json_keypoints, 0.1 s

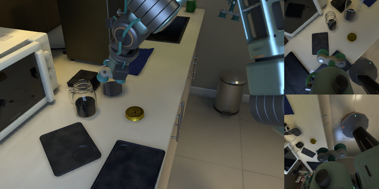R 462 23 342, -5 25 -97, -58 -79 -18, 40. L 388 510 275, 48 10 -87, -22 -95 -24, 40. Camera -163 722 627, 72 -40 -57, -49 -87 0
{"right": {"points": [467.6, -6.7, 457.6, 479.5, 47.2, 346.9, 444.6, -0.4, 336.2]}, "left": {"points": [329.6, 496.9, 378.9, 381.2, 481.1, 267.6, 394.3, 537.9, 281.8]}}

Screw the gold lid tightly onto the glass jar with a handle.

{"right": {"points": [467.1, -6.6, 457.7, 479.0, 47.3, 347.0, 444.1, -0.3, 336.3]}, "left": {"points": [356.3, 477.3, 327.7, 414.5, 472.0, 218.7, 425.7, 527.5, 238.5]}}
